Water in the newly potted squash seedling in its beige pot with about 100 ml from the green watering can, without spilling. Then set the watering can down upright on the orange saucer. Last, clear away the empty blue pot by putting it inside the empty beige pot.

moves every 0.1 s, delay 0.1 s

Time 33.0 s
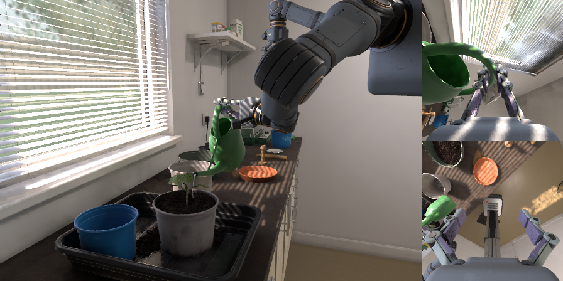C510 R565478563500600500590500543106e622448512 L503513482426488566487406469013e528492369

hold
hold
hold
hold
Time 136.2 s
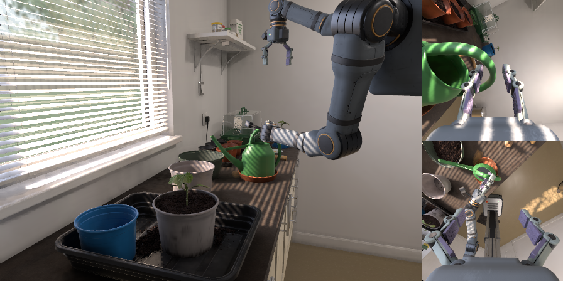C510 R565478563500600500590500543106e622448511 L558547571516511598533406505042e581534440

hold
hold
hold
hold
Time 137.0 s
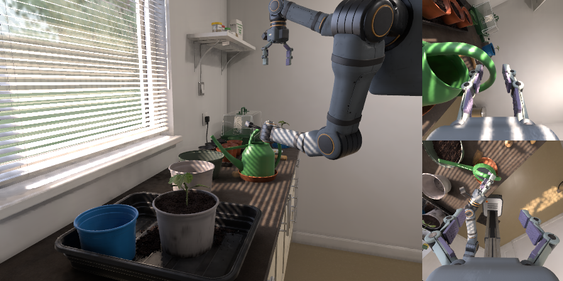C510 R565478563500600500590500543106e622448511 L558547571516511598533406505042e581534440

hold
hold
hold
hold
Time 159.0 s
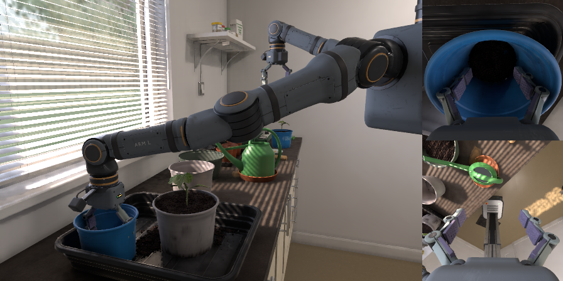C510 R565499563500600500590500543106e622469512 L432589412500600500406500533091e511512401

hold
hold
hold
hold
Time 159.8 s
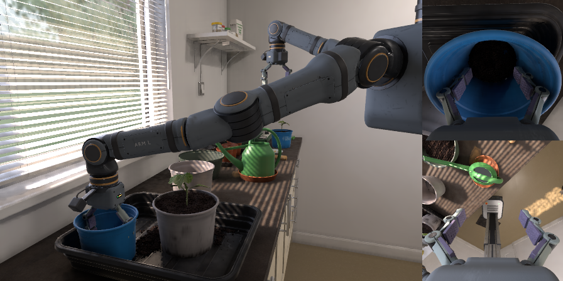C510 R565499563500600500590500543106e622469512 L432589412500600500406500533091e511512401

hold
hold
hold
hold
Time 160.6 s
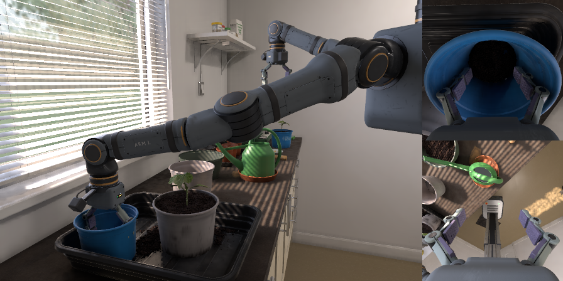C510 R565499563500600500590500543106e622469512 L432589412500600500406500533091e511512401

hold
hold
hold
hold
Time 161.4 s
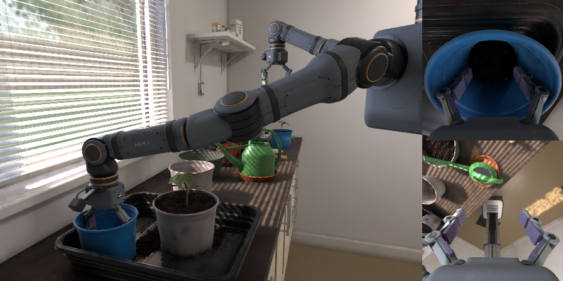C510 R565499563500600500590500543106e622469512 L432589412500600500406500533091e511512401

hold
hold
hold
hold
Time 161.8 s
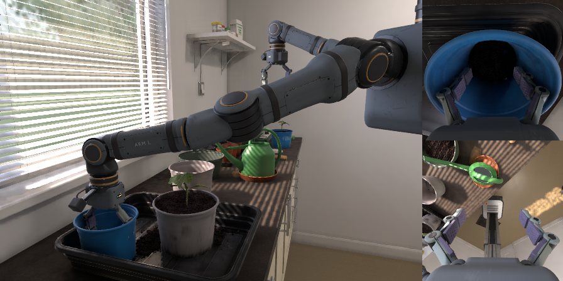C510 R565499563500600500590500543106e622469512 L432589412500600500406500533091e511512401

hold
hold
hold
hold
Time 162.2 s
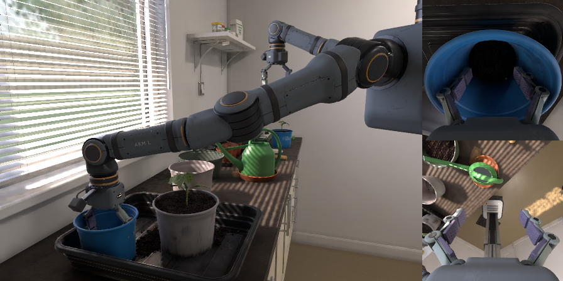C510 R565499563500600500590500543106e622469512 L432589412500600500406500533091e511512401

hold
hold
hold
hold
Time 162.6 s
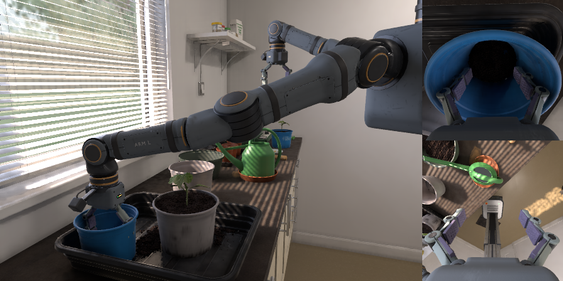C510 R565499563500600500590500543106e622469512 L432589412500600500406500533091e511512401

hold
hold
hold
hold
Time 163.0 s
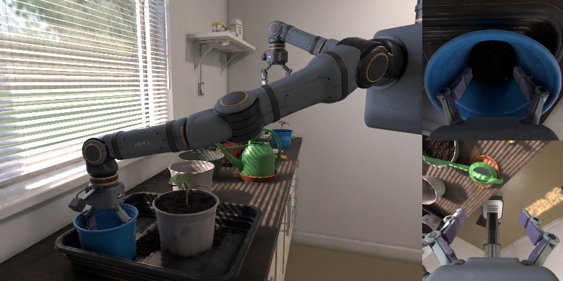C510 R565499563500600500590500543106e622469512 L432589412500600500406500533091e511512401

hold
hold
hold
hold
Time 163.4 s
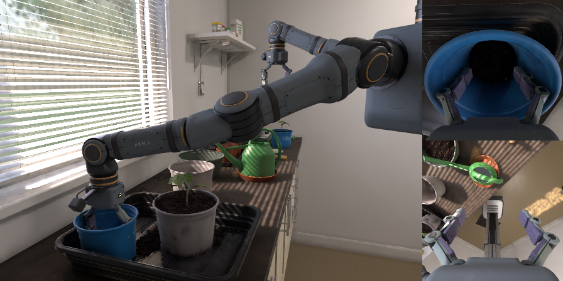C510 R565499563500600500590500543106e622469512 L432589412500600500406500533091e511512401

hold
hold
R504496498e499497500 L503494499e500497503
R504489498e499490500 L503487499e500490503
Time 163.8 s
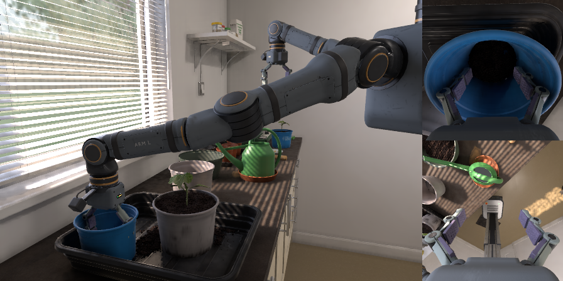C510 R565499563500600500590500543106e622469512 L432589412500600500406500533091e511512401

R504479498e500478499 L503477499e500481501
R504470498e502461497 L504468499e500474498
R504466497e502455497 L504465499e500471497
R504467497e502457497 L504465499e500471499
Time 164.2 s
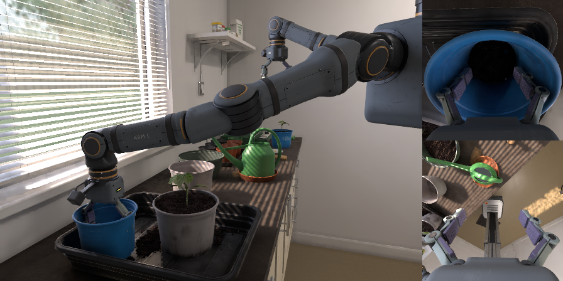C510 R565494563500600500590500543106e623464512 L432584412500600500406500533091e511508401

R504470497e500466498 L504468499e500472501
R503472498e500471499 L504469500e500472503
R503472498e499474500 L503470500e500472504
R503475498e498483502 L503474500e500474507
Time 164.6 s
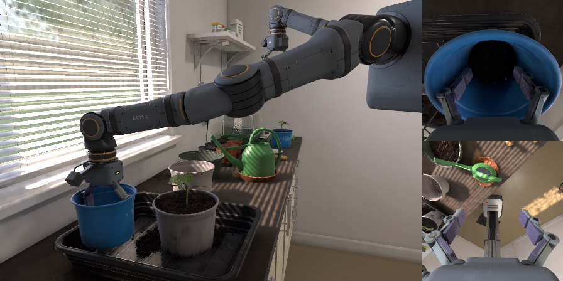C510 R565484563500600500590500543106e623452511 L432574412500600500406500533091e511498400

R504483497e497492502 L503481499e500480508
Re498499502 L504489499e500489507
hold
R504499498
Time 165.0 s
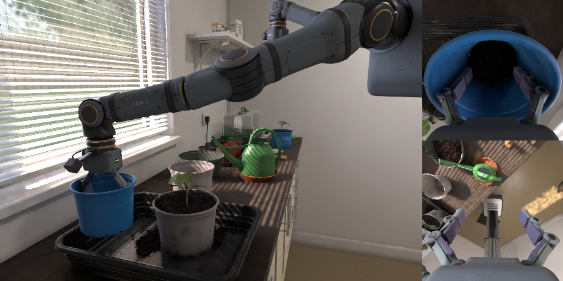C510 R565478563500600500590500543106e622448512 L432568412500600500406500533091e511491401

hold
hold
hold
hold
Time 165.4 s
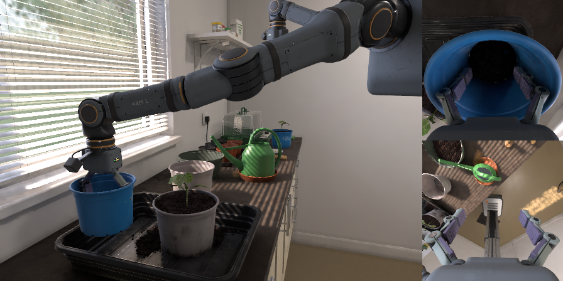C510 R564478563500600500590500543106e622448512 L432568412500600500406500533091e511491401

hold
hold
hold
hold
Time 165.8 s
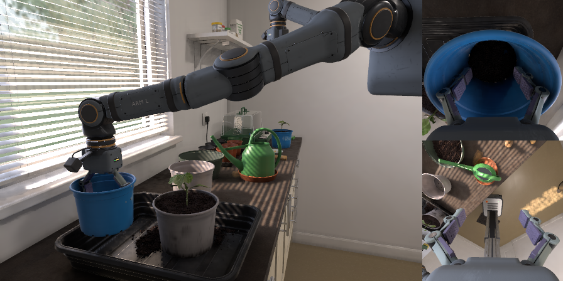C510 R565478563500600500590500543106e622448512 L432568412500600500406500533091e511491401

hold
hold
hold
hold
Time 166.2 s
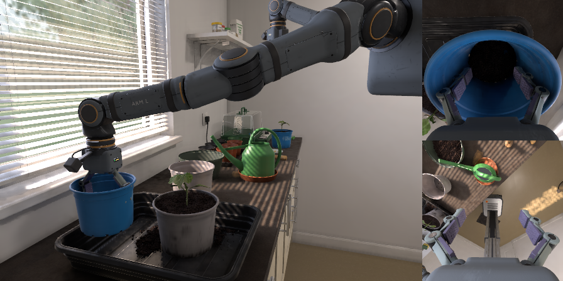C510 R565478563500600500590500543106e622448512 L432568412500600500406500533091e511491401

hold
hold
hold
hold
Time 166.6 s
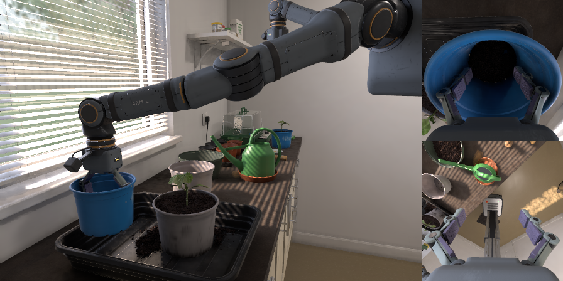C510 R565478563500600500590500543106e622448512 L432568412500600500406500533091e511491401

hold
hold
hold
hold
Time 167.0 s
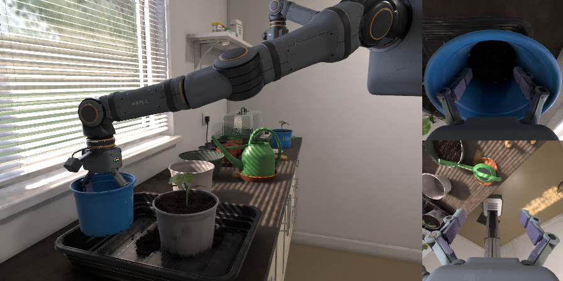C510 R565478563500600500590500543106e622448512 L432568412500600500406500533091e511491401

hold
hold
hold
hold
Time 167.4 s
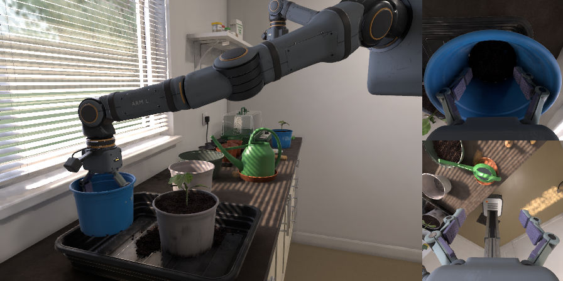C510 R565478563500600500590500543106e622448512 L432568412500600500406500533091e511491401

hold
hold
hold
hold
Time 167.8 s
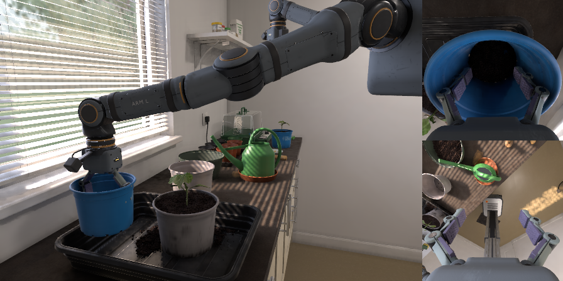C510 R565478563500600500590500543106e622448512 L432568412500600500406500533091e511491401

hold
hold
hold
hold
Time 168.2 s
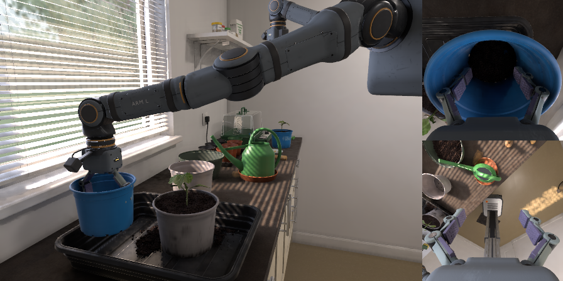C510 R565478563500600500590500543106e622448512 L432568412500600500406500533091e511491401

hold
hold
hold
hold
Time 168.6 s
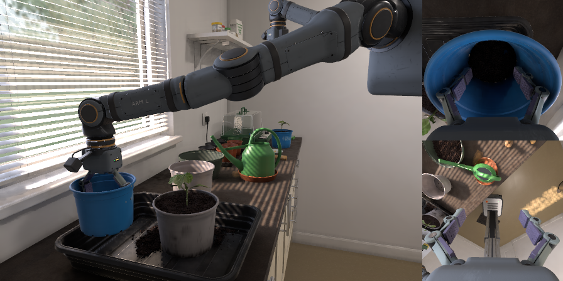C510 R565478563500600500590500543106e622448512 L432568412500600500406500533091e511491401

hold
hold
hold
hold
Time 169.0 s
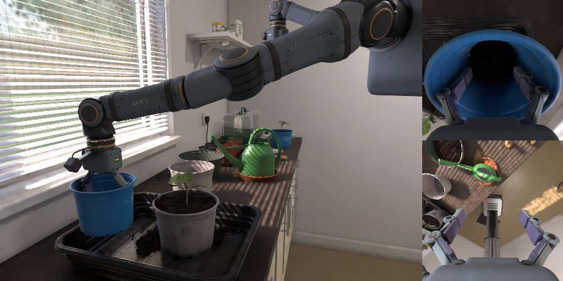C510 R565478563500600500590500543106e622448512 L432568412500600500406500533091e511491401

hold
hold
hold
hold
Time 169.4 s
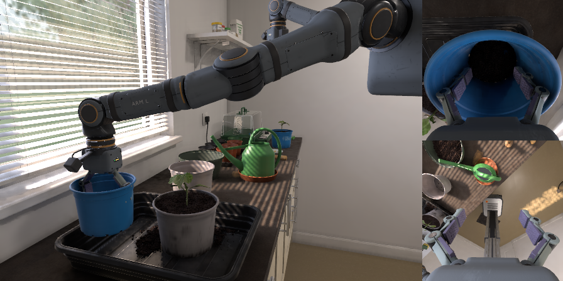C510 R565478563500600500590500543106e622448512 L432568412500600500406500533091e511491401

hold
hold
hold
L503494501
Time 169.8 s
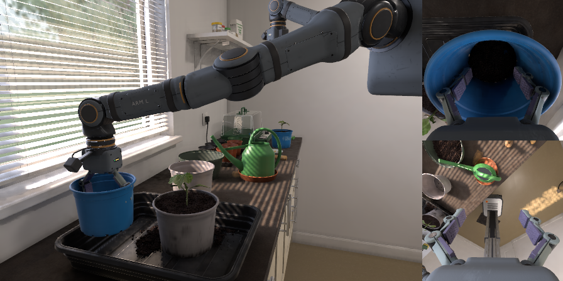C510 R565478563500600500590500543106e622448512 L432568412500600500406500533091e511491401

L502489504
L501482508
L501477513500501501500
L501472520
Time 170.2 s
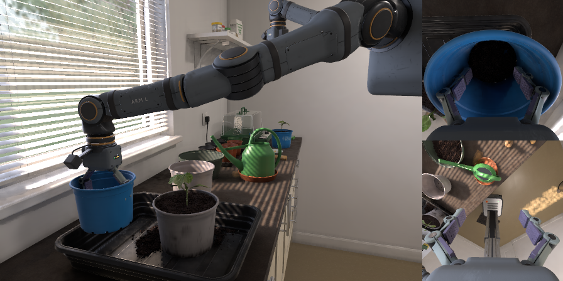C510 R565478563500600500590500543106e622447512 L431566413500600500406500533091e510490401

L503470527
L505473536
L507478542
L510485546
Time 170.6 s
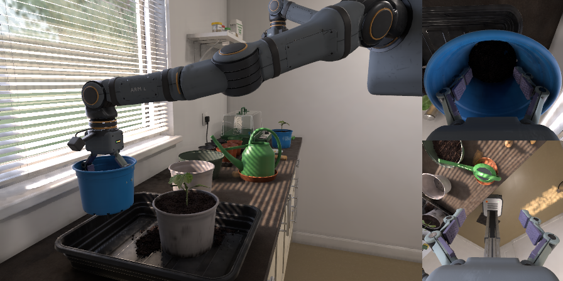C510 R565478563500600500590500543106e622447512 L431557421499600500406500534091e510488401

L511489548
L514491548
L516492547
L518493546
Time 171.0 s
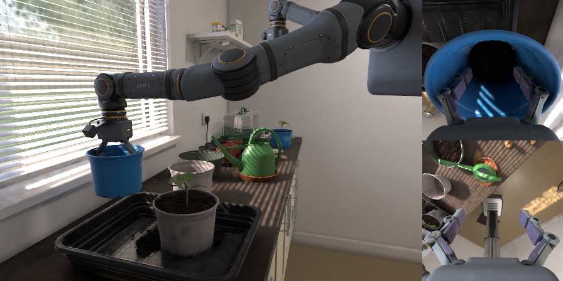C510 R565478563500600500590500543106e622447512 L433554436500600500406500534091e510491407

L519494545
L520495545
R504500497 L521497546
L522498546
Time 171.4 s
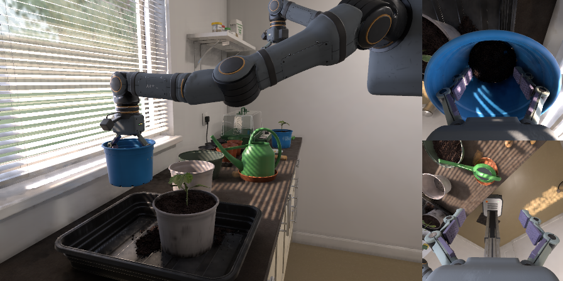C510 R565477563500600500590500543106e622448512 L438552451499600499406500534091e511495413

L524498546
L525498544
L527498542
L528499541
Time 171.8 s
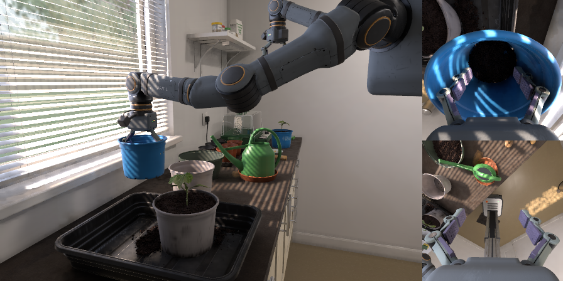C510 R564478563500600500590500543106e622447511 L444552466499600500406500534091e513499421

L528499541
L529499541
L530500541
L531501540
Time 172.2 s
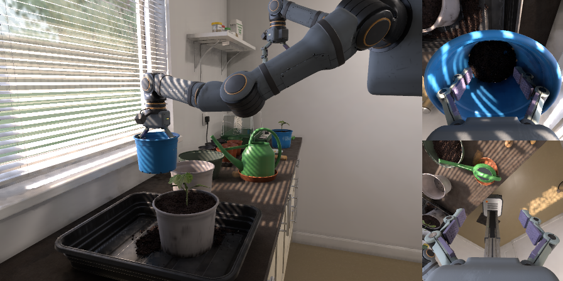C510 R564477563500600500590500543106e622447511 L453552480499600500406500534091e516502428

L532502538
L533502537
L533501537
L534501536
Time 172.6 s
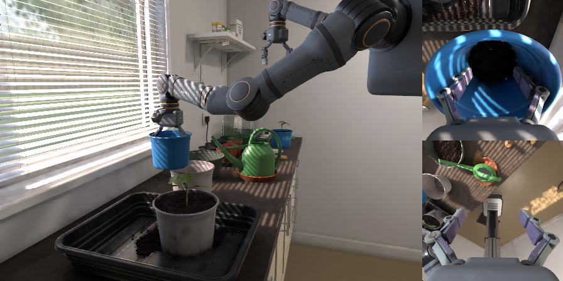C510 R564478563500600500590500543106e622447511 L462553492499600500406500534091e521506435

L533502535
L530502531
L525502526
L520501518
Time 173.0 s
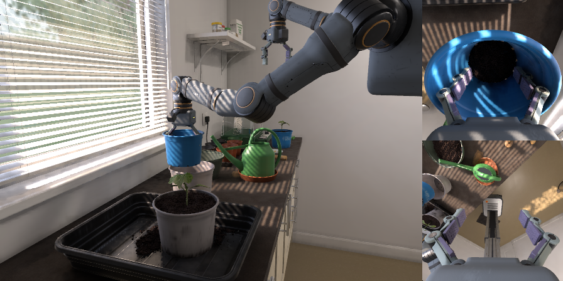C510 R564478563500600500590500543106e622447511 L472554504500600500406500534091e526508443

L515501512
L510500506
L506499503
hold
